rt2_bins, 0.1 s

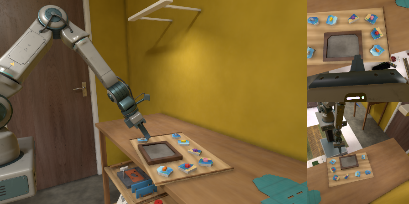R 595 -34 132, 48 -9 -87, -18 -98 0, 0. Camera 212 -793 423, 48 86 -17, 87 -49 -4

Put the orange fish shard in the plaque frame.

0 128 119 128 128 128 141 255
